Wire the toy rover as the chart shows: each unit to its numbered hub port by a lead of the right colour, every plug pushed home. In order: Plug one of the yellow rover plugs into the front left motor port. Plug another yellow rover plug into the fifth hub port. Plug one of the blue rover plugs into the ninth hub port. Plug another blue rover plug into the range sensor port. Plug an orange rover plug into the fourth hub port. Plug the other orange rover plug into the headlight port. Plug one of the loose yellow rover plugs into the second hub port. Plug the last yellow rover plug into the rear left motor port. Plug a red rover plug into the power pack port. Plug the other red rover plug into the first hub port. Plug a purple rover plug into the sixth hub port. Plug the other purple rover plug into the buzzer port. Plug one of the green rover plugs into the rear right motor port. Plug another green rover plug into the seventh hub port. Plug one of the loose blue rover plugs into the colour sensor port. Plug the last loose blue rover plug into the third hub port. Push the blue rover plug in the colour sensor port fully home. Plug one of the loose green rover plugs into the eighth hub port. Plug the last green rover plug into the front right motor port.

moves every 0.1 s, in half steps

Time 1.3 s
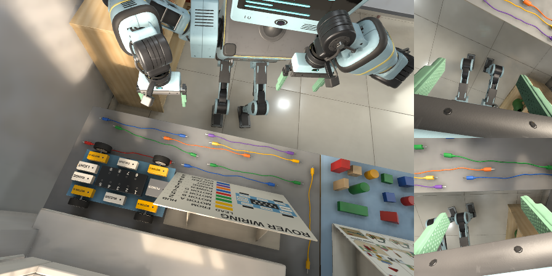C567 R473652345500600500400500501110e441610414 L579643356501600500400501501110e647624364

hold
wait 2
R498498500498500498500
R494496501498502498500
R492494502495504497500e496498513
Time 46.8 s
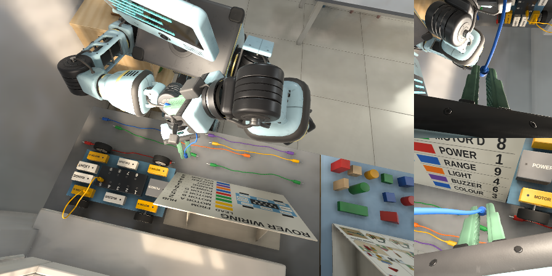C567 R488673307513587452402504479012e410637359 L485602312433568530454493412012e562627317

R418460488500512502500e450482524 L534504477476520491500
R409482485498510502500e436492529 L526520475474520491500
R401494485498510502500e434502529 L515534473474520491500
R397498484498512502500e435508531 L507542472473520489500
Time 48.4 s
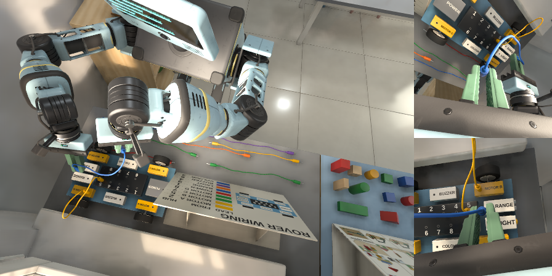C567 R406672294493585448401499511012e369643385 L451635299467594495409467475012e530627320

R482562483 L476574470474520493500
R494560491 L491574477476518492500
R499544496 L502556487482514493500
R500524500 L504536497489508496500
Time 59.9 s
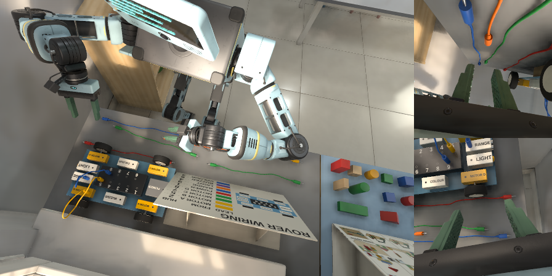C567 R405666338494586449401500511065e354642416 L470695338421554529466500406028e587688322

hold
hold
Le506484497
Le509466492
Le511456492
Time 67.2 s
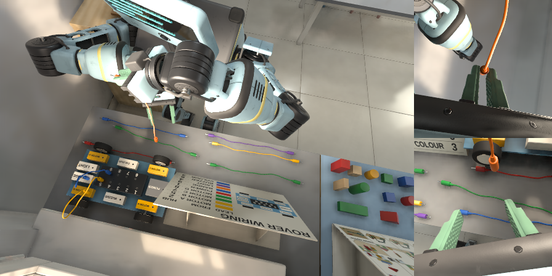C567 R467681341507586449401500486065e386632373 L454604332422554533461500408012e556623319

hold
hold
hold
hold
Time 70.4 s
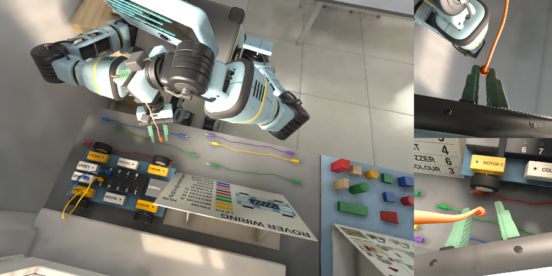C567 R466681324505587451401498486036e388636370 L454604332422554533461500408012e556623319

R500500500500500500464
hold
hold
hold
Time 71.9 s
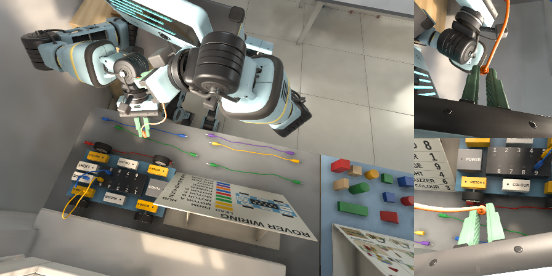C567 R455662321502586449400499494011e383631376 L470597325430563534445483418012e557620320

R420488475498510500500e460520526 L521524463477520496500
R411498475498510498500e456516535 L493534465477520496500
R409500475498508498500 L468536470475520497500
R409500475498508500500 L449540479475518497500
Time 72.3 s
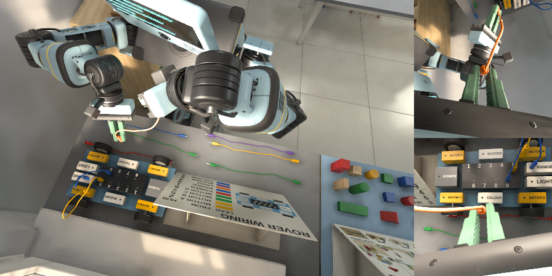C567 R436660315499586448400499500011e374635383 L470603317437571532433471432012e552621320

R409500475498510500500 L440542485477518496500
R412498477498510500500 L439546490477520496500
R414500476498510500500 L440552495477520496500
R420508475498510500500e477514527 L448556494475518497500
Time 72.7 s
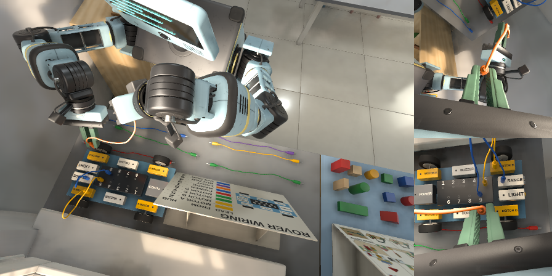C567 R416660310495585448400499508011e367640389 L456614315444578528423463449012e541623319

R432518475498508498500e483512520 L458558486475518497500
R456538474498506498500 L470566473477520498500
R477560476498504500500 L478572461477520498500
R491572477 L488582462477520496500e499530486
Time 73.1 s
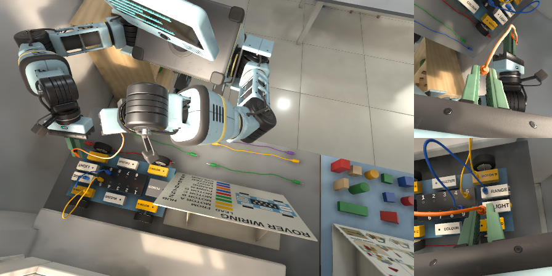C567 R406669304493584447401500513011e364645392 L449629309449584521416457468012e536628318

R496570480 L498586470477520496500
R500564488 L508588480477518498500
R501554494 L512584489479516498500
R502536498 L510560498483514497500
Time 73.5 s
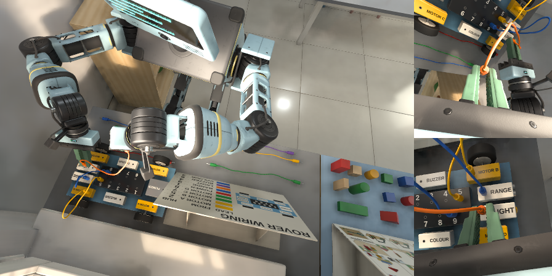C567 R405683301493584447401500513011e363652391 L450648304453588513412455488012e541637313

R502520500 L507534503489508498500
L505514503496504499500
L502504500
hold
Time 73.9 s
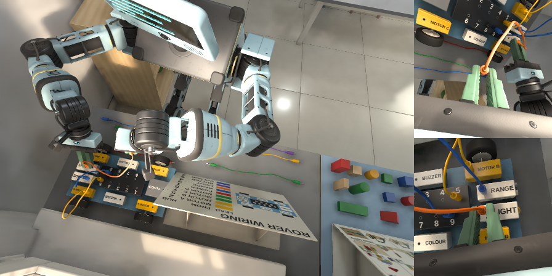C567 R406685301493584446401500513011e363653391 L451652304455589511411455495012e542640313

hold
R498508502
R497516505
R498518502e497502505
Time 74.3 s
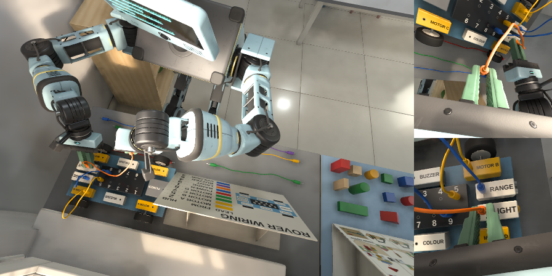C567 R405687302493584447401500513011e362654391 L451652304455589511411455495012e542640313

R500516500
R500518500
R500526500
R500532498
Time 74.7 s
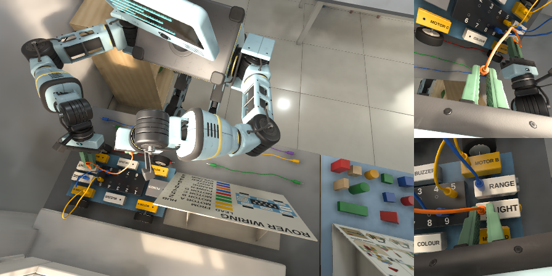C567 R405691302493584446401500513011e362655392 L451652304455589511411455495012e542640313

R500532500
R500528498
hold
hold
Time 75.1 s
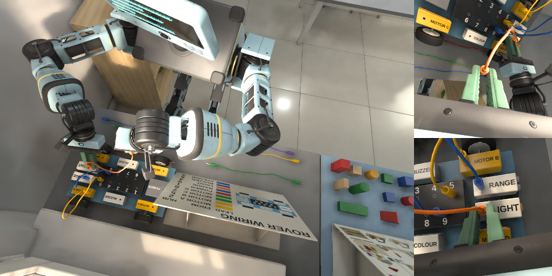C567 R405692302493583445401500513011e362656392 L451652305455589511411455495012e542640313

R498514498
R498508498506500499515
R500506498504500499508
hold
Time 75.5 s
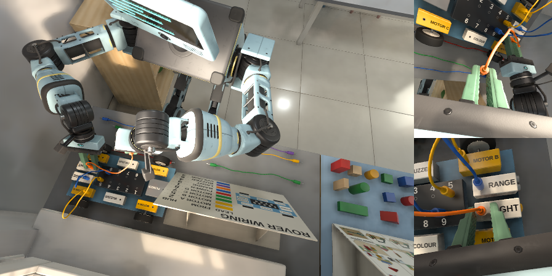C567 R405692302493584446401500513020e362656392 L451652304455589511411455495012e542640313

hold
R502500500
R501490504 L496498499496504499500
R502478510 L491496498489508498500
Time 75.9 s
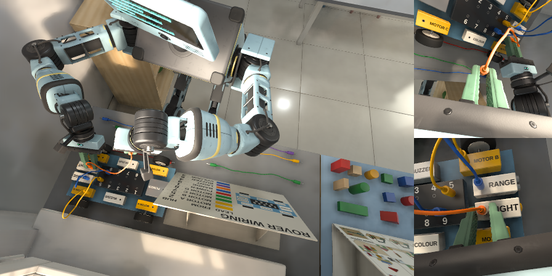C567 R405691302493584447401500513019e362655392 L450652304456589510410456498012e542639313

R504456520 L487492494481514498500
R503436528500500500540e496468513 L482488491477520496500
R499424537500500500540e496458519 L480486490475522497500
R493424546500500500540e491462528 L480484490473522497500
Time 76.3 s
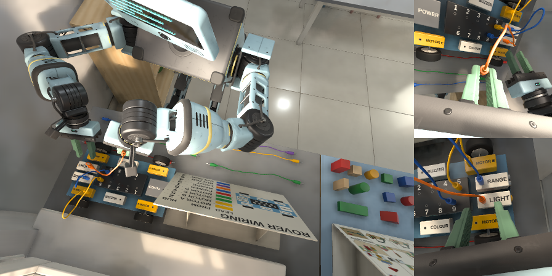C567 R406677309493584446401500513042e361649395 L446649302459591500411459519012e537636315

R477436558500500500530 L478486490473522497500
R460452567 L478486490471522498500
R449464573 L476490491471522498500
R446470576 L476492491473522495500
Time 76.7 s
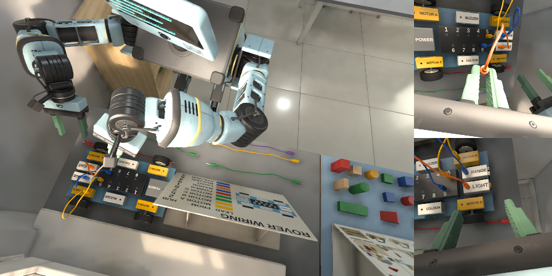C567 R396666324493584446401500513065e355646408 L441646300460591488415468542012e532632317

R446472576 L475494489473524495500
R450474569 L475496489473524497500
R465484550 L475500489473522497500e489490508
R481492526e496498531 L475502489473522497500
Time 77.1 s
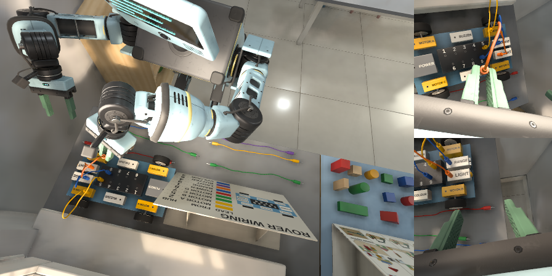C567 R387662337493584446401500513065e351648424 L436646297460588476423482562012e528630319

R492496510 L476502491473522497500
L480506490473522497500
R500502500 L484518491475522497500
L488530490479520498500
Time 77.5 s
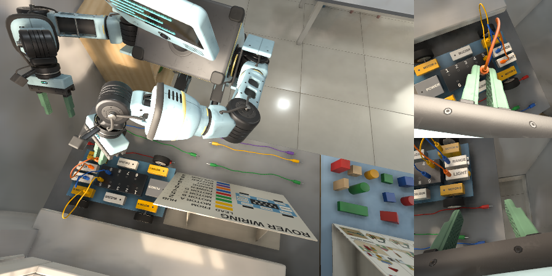C567 R386661338493584446401500513065e351647426 L431649295457584466435497576012e527630319

L486548489485512499500
L483562487492506500500
L481574485
L481580485e494536489
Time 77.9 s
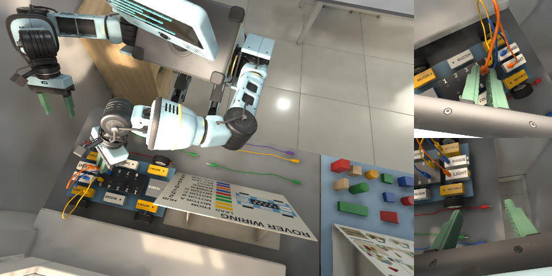C567 R386661338493584447401500513065e351647425 L427663292456582464438502579012e526638317

R500500500 L481582487e495534493
L483578487
L490574490
L495568493
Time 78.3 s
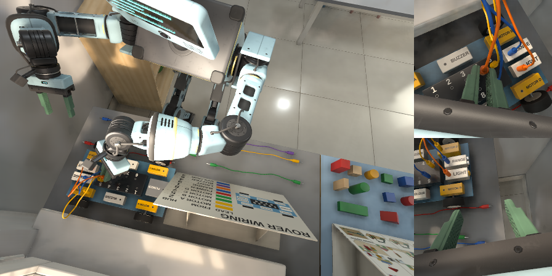C567 R386662338493584447401500513065e351647426 L424680290456582464438502579012e525646315

L497544496
L500526500
hold
hold
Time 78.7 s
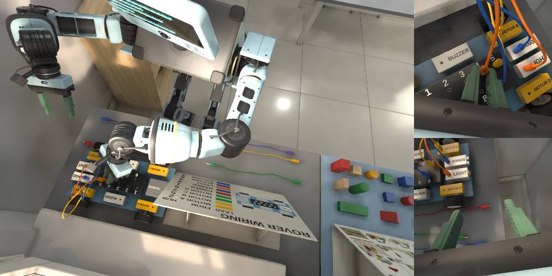C567 R386661338493584447401500513065e351647426 L424685289456582464438502579012e525650314

L500500500
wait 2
L500506500
L498512500
L500516500
L500516500
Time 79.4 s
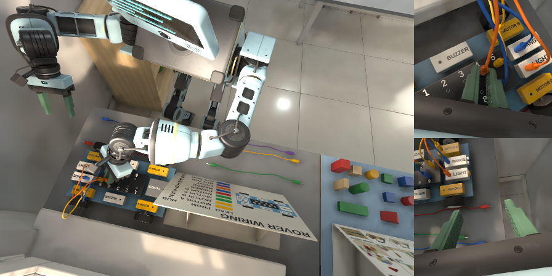C567 R386661338493584447401500513065e351647426 L424687289456582464438502579012e525651314

L500518500
L500522500
L500528500e502504498
L500530500e500506498
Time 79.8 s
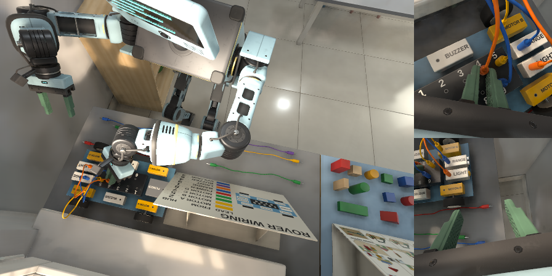C567 R387661338493584446401500513065e351647426 L424690289455581463438502579012e526652314

L500526500
hold
hold
L500512502
L500506502503500495514
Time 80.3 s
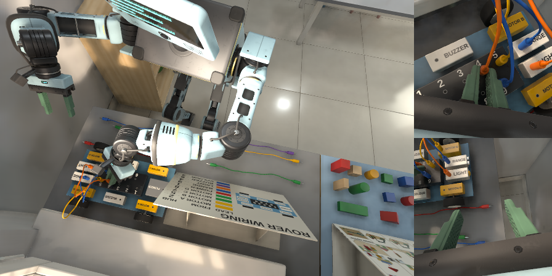C567 R386661338493584446401500513065e351648425 L424691289454581463438501579012e526653314

L500504502503500495507
hold
hold
L500498500
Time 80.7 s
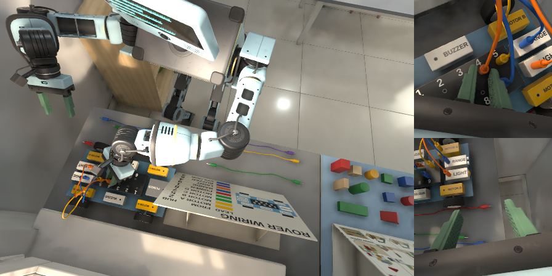C567 R386661338493584446401500513065e351648425 L424692290456582464438502579019e525653314

R506502499 L502488502
R514502497 L507474507
R522502496 L519450513
R528504497 L526430519
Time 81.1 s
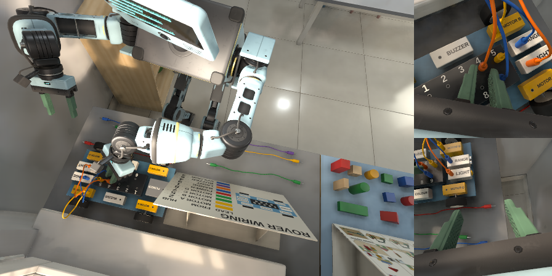C567 R389662337493584446401500513065e351647424 L426686291456582464438502579019e527650314

R532504496502500500500 L531414522e525452501
R531504494e506488478 L534406526500500500509e525444505
R531502494 L536404528e524448508
R533502493 L536412528504498501500e524454508
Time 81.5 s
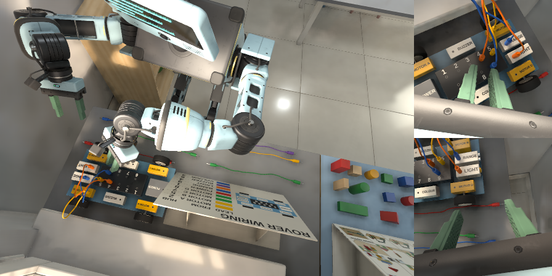C567 R396662336493585447401500513065e352645419 L433665297456582464438502579019e533639315

R533506493 L539446523513490502500
R531502492500498500500 L545474520519484502500
R531502494 L549496519525480503500
R531504494 L549506519527476503500
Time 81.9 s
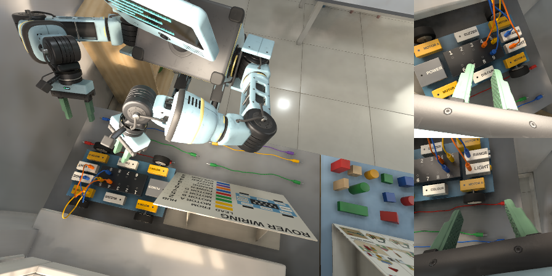C567 R402663335494585447401500512065e354644413 L442658301457585468432493573028e540635314

R531504494 L550510517529476502500
R531504494502500500500 L550510517529476504500
R533504493 L552510518529476504500
R533504493 L551508519527476505500
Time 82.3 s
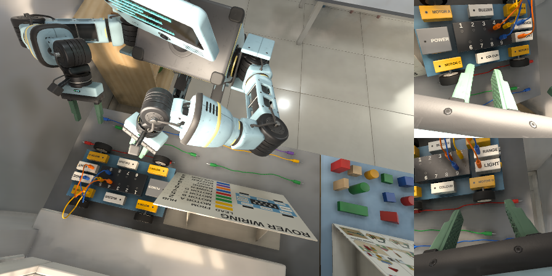C567 R410664334494585448401500512065e356642407 L455660306459589481419474553028e549639312

R532504496 L549506519527476503500e544510497
R532504496 L549506519529476502500e545510499
R531504494500498500500e514488477 L551508519529476504500e549514499
R531504492e516486477 L550508517529476504500e553516500
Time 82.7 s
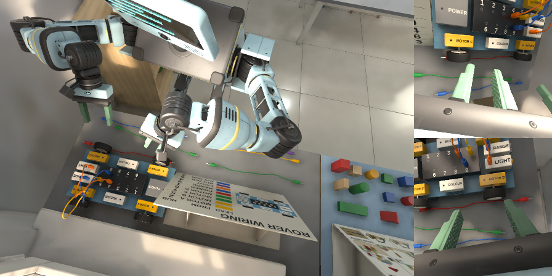C567 R418665332494585448401500511065e359640402 L466662310458591493412462530028e560642312

R531502494 L551506519529476504500
R529504494502500500500 L547506519527478503500
R518502497 L527504511516486501500
hold
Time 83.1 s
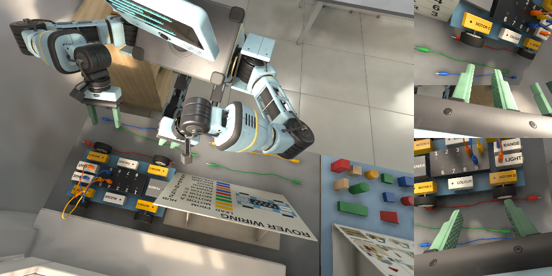C567 R424666331494586449401500511065e362638397 L475663314456590503410456508028e569645313

hold
L500500500
R504502499 L504500501502498502500
R514502497 L522502508513490504500
